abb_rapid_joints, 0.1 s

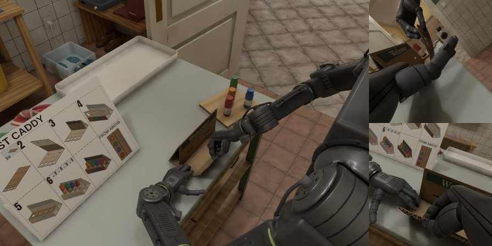R joints 30 42 -74 124 8 -63 92, 387 -31 90, -4 43 -90, 100 0 -4, 0, tips 12 34 103, 16 42 104, 4 46 103, -10 42 102, -23 44 91. L joints 20 26 -41 71 103 -55 -93, 442 61 -12, 5 -44 -90, -9 89 -44, 33, tips 93 -46 46, 17 -91 103, 3 -93 104, -11 -94 101, -28 -77 91. Torso joints 835. Base. Camera 128 490 838, 41 -56 -72, -80 -60 1
T_ROB_R: MoveAbsJ [30.0,41.7,-73.5,124.1,8.3,-62.7,91.7], vmax, fine, tool0;
T_ROB_R: g_MoveTo 0.0;
T_ROB_R: Set_thumb [12.1,33.7,102.7];
T_ROB_R: Set_index [16.4,42.0,104.1];
T_ROB_R: Set_middle [3.9,45.8,102.9];
T_ROB_R: Set_ring [-9.8,41.9,101.8];
T_ROB_R: Set_little [-22.6,44.5,91.3];
T_ROB_L: MoveAbsJ [19.6,26.1,-41.1,70.8,102.6,-54.6,-92.8], vmax, fine, tool0;
T_ROB_L: g_MoveTo 33.2;
T_ROB_L: Set_thumb [92.5,-46.4,45.6];
T_ROB_L: Set_index [17.4,-91.2,103.3];
T_ROB_L: Set_middle [2.8,-93.1,103.8];
T_ROB_L: Set_ring [-10.6,-93.9,100.8];
T_ROB_L: Set_little [-27.6,-77.3,90.8];
Set_torso [834.6];
Set_base [0.0,0.0,0.0];

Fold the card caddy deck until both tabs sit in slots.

T_ROB_R: MoveAbsJ [33.3,41.2,-73.0,122.5,17.8,-64.1,89.6], vmax, fine, tool0;
T_ROB_R: Set_thumb [16.8,58.3,90.0];
T_ROB_R: Set_index [15.8,27.5,96.2];
T_ROB_R: Set_middle [4.0,42.7,101.6];
T_ROB_R: Set_ring [-9.2,37.8,99.7];
T_ROB_R: Set_little [-22.8,42.8,90.6];
T_ROB_L: MoveAbsJ [19.8,26.0,-41.6,70.6,101.8,-54.2,-92.2], vmax, fine, tool0;
T_ROB_L: g_MoveTo 19.2;
T_ROB_L: Set_index [18.3,-93.6,102.5];
T_ROB_L: Set_middle [3.8,-84.1,107.8];
T_ROB_L: Set_ring [-10.4,-94.4,101.0];
T_ROB_L: Set_little [-27.9,-77.8,90.8];
Set_base [0.0,0.1,0.0];
